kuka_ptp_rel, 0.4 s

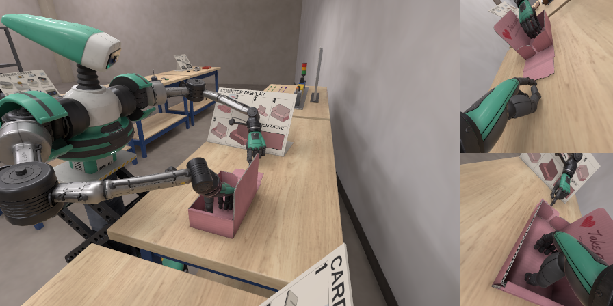R joints 87 42 -85 85 109 -60 -51, 539 -86 18, 1 0 -100, 9 100 0, 57, tips 15 11 125, 21 82 126, 4 83 126, -13 84 122, -28 85 109. L joints 98 62 -106 77 135 -55 -74, 554 296 1, 4 -8 -100, -34 94 -9, 0, tips 33 -78 95, 29 -112 121, 5 -40 63, -10 -37 58, -22 -37 55. Torso joints 225. Base. Camera 771 -630 497, -30 85 -43, 95 32 -1

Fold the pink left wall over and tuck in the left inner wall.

R: GRIP(57.3)
R: SET_index({index_x -1.3, index_y 0.3, index_z 0.7})
L: PTP_REL {A1 0.27, A2 -0.35, A3 0.07, A4 1.56, A5 -0.98, A6 1.04, A7 1.93}
L: SET_index({index_x -0.8, index_y 1.5, index_z 0.3})
